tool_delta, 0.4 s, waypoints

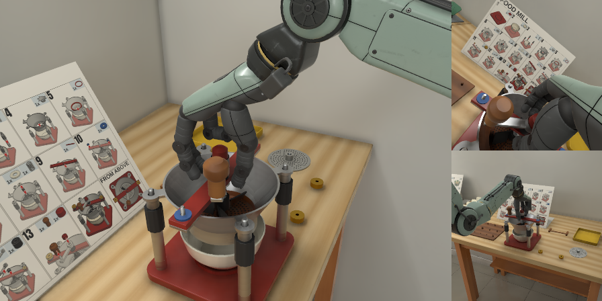R -18 305 473, 0 100 0, -88 0 47, 46, tips 19 24 149, 30 88 150, 8 88 149, -14 49 79. Base. Camera 482, -1 50 87, 100 2 0

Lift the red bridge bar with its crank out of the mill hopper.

R499500511500500500501t500500500i500500500m500500500r500500500
